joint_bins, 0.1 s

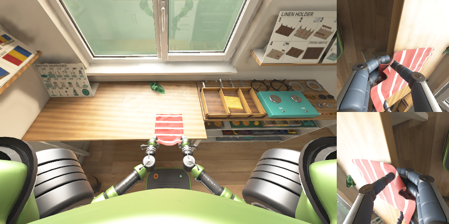R joints -44 -33 110 -83 -41 -77, 374 -100 805, 58 12 -81, -82 11 -57, 2, tips 0 -4 146, 12 16 146, -12 15 146. L joints -46 -32 109 -83 -43 -77, 374 89 804, 58 -12 -81, 82 10 57, 0, tips 0 2 146, 12 -15 147, -12 -14 147. Torso joints 655. Base. Head 0 58. Camera 99 0 1646, 53 0 -85, 0 -100 0

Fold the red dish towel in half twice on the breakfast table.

126 128 128 128 126 129 0 128 128 128 128 127 128 128 127 128 126 128 128 128 126 129 0 128 128 128 128 129 128 128 129 128 128 128 128 128 128 128
